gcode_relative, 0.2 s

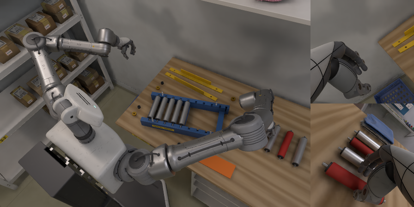R 658 -524 36, 0 0 -100, 1 -100 0, 41, tips 14 22 134, 26 79 136, 7 79 135, -11 43 71. L 621 322 222, 0 0 -100, -100 0 0, 30, tips 15 -27 134, 26 -74 135, 7 -74 135, -11 -43 71. Base. Camera -41 -505 1103, 41 43 -80, 59 -80 -12

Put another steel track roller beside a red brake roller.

T1 G91 G1 X0.8 Y-1.3 Z24.7 A0.0 B0.0 C0.0 S41.0
T2 G91 G1 X0.0 Y0.0 Z0.0 A0.0 B0.0 C0.0 S30.9
